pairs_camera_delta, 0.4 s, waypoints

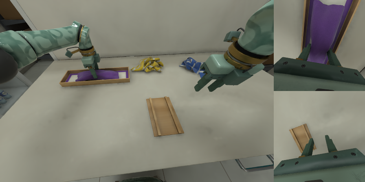R 240 -12 325, -2 52 85, 100 1 2, 39. L -243 -108 554, 0 66 75, -10 -74 66, 54. Base. Head -6 49. Camera 1184, 0 -66 -75

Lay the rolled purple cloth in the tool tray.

R: position x=+0 y=+0 z=+0 | L: position x=-1 y=+4 z=+15 rotation rx=+0.2 ry=-0.1 rz=+0.0 grip=-2 | base forward=+0 left=+0 turn_left=+0.0
